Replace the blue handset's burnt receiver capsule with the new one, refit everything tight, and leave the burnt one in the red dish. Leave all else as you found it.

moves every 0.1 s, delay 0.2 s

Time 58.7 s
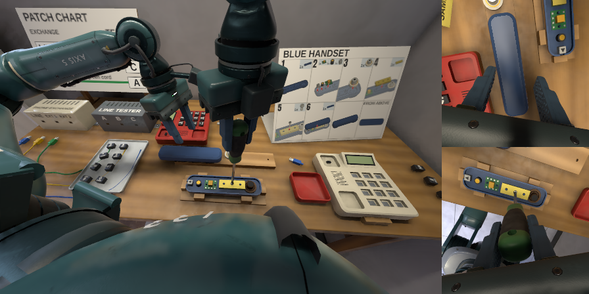C548 R508548297501600498577501563032e579493276 L477569323522597489457499410050e394530309 E521548

R500502501500438500500e502519511
R500502501500437500500
R500502500500437500500e501518509
R500502500500438500500
R500503500500437500500
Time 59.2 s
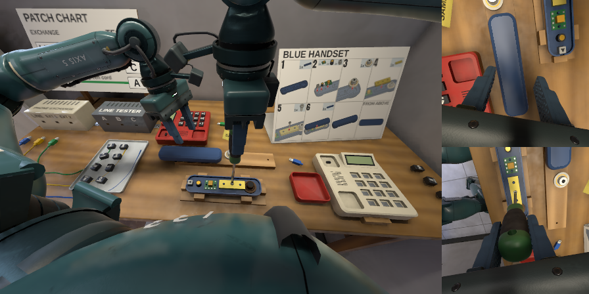C548 R508549297503600500477500597032e579503281 L477569323522597489457499410050e394530309 E521548

R499503500500437500500e501518507
R499503500499437500500e502507502
R499503500499437500500e503505501
R500503500499437501500e504505501
R500503500499439501500e504504500
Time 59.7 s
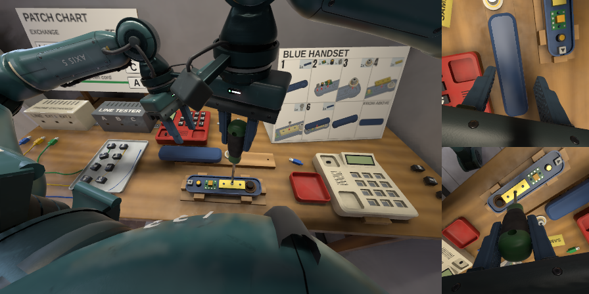C548 R508548297501600503405501532032e579508284 L477569323522597489457499410050e394530309 E521548

R499503500499445501500
R499502499499454500500
R499498500499472500500
R500494500499493501500e500497499
R500494500500522501500e501487495
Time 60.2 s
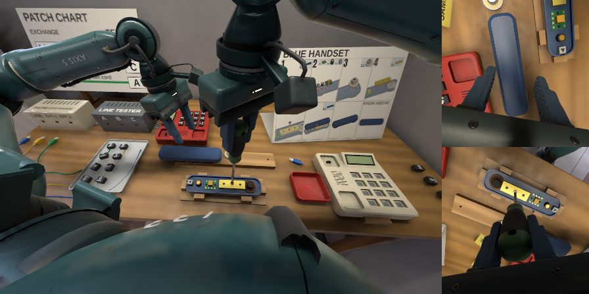C548 R508548297499600503422501437032e580511284 L477569323522597489457499410050e394530309 E521548

R500497500501547500500e501483493
R500500500500559500500
R501500500500561500500e499482492
R501499500500561500500
R501499500500562500500e498479490
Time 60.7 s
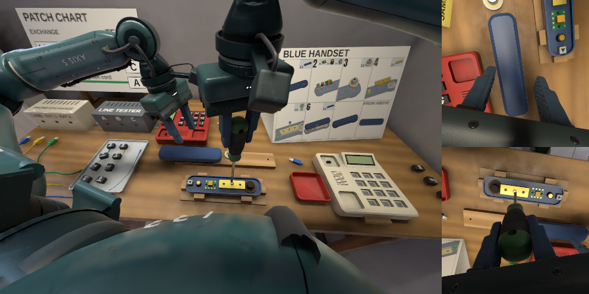C548 R508547297499600502400500491032e580504281 L477569323522597489457499410050e394530309 E521548

R501500500500562500500
R501500500500561500500e496480490
R500500500500561500500
R500499500500562500500
R500500500500562500500
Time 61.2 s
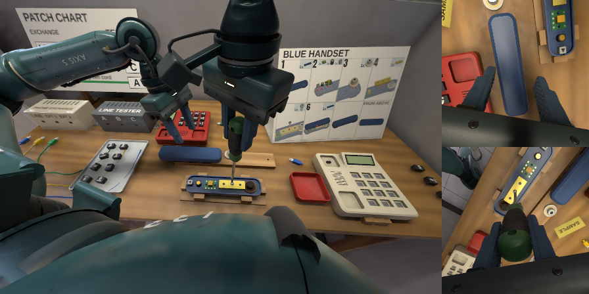C548 R508547297502600501448500586032e579494276 L477569323522597489457499410050e394530309 E521548

R500500500500561500500
R499500500500561500500e493482487
R500500500500561500500
R500499500500562500500e492479484
R500499500500562500500
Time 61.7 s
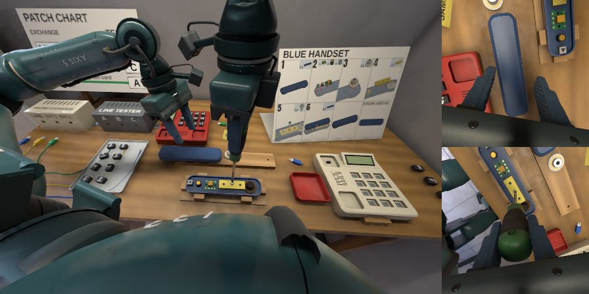C548 R508547297502600498555500584032e576486270 L477569323522597489457499410050e394530309 E521548

R500500499500561500500e489480482
R500501499500561500500
R500500500500561500500
R499499500500560500500e493489489
R499499500500554500500e500498498
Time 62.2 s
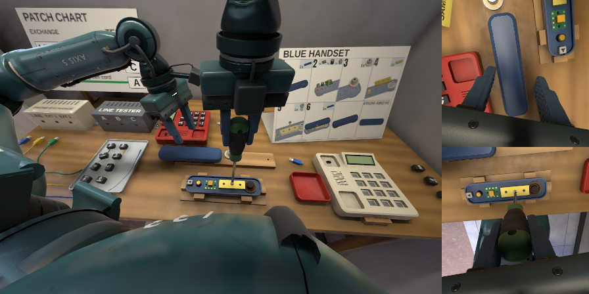C548 R508547297499600497599501487032e571476262 L477569323522597489457499410050e394530309 E521548

R500501500500544500500e505503503
R501504500500526500500e505506506
R500507500e504506507
R500505500500502500500e502504505
Re501502502
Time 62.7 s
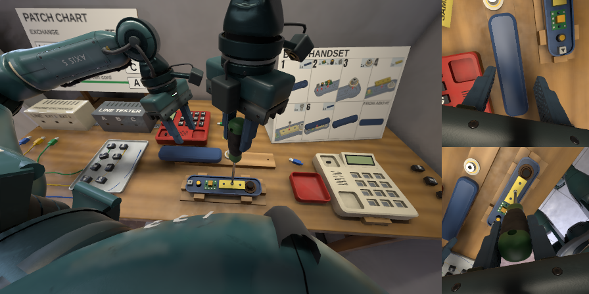C548 R507548297498600498564500423032e572477262 L477569323522597489457499410050e394530309 E521548

hold
hold
R500502500500474500500
R500502500500449500500e510518516
R501502500500439500500
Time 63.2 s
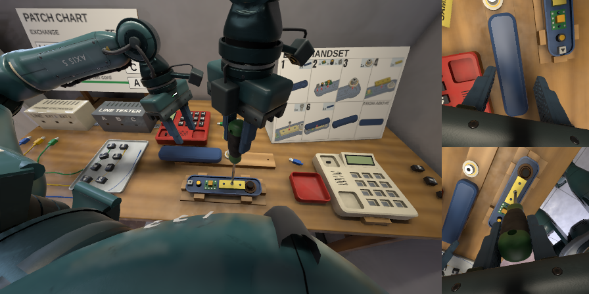C548 R507549297498600498566500425032e574479264 L477569323522597489457499410050e394530309 E521548

R501502500500438500500e509521518
R501502500500438500500
R500502501500438500500e505521516
R500502501499437500500
R500502501500437500500e503520514
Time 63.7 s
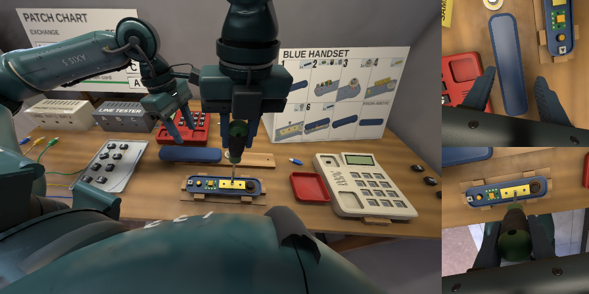C548 R508549297500600498597500523032e578490273 L477569323522597489457499410050e394530309 E521548

R501502500500437500500
R500502500500437500500e503519511
R500503501500438500500
R500503501500437500500e501519510
R500503501500437500500
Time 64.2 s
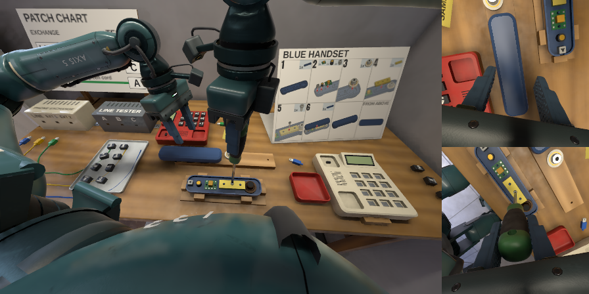C548 R508548297502600499521500598032e579500279 L477569323522597489457499410050e394530309 E521548

R500503500500437500500
R500503500500438500500e501519508
R499503500499438500500e501516506
R499503500499437500500e502506502
R499503500499437500500e503505501
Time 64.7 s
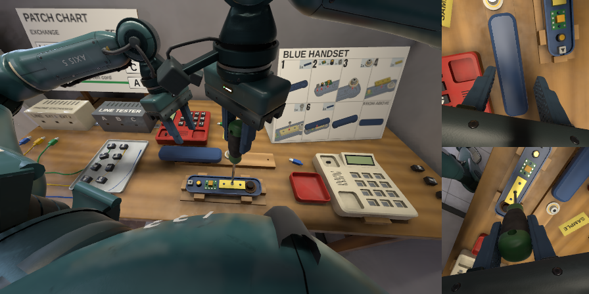C548 R508548297502600502421500562032e580508284 L477569323522597489457499410050e394530309 E521548

R499503500499437501500e504503500
R499503500499437501500e503505501
R499503499499437501500
R499503499499439500500
R499503499499446500500e499515505
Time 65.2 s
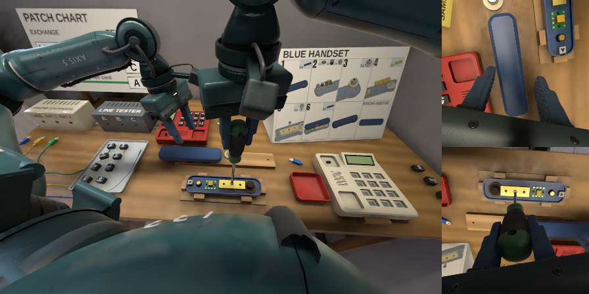C548 R508548297499600503410501456032e580511284 L477569323522597489457499410050e394530309 E521548

R500503499499456501500
R500503499499473501500
hold
R499503500499497500500
hold
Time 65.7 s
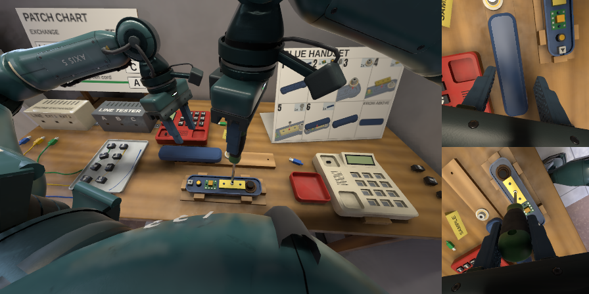C548 R508548297498600502464501407032e580515286 L477569323522597489457499410050e394530309 E521548

hold
R500493500
R503483502500501500500
R516478509500506500500e511482490
R531480518500512500500e523479484 L501500499501500500481
